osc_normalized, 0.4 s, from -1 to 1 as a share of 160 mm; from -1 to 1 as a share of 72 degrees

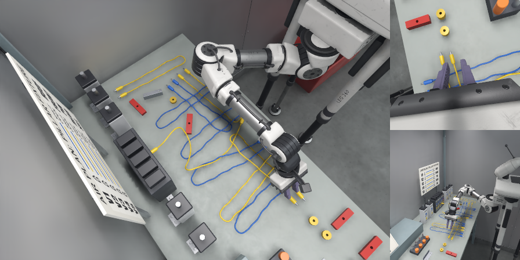R 572 271 973, 3 50 -87, 100 -6 0, 26. Base. Camera 885 192 1846, -23 -32 -92, -76 64 -3

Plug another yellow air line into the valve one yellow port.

[-0.062, 0.105, -0.172, 0.002, -0.004, 0.048, 0.53, 0.000, 0.000, 0.000]
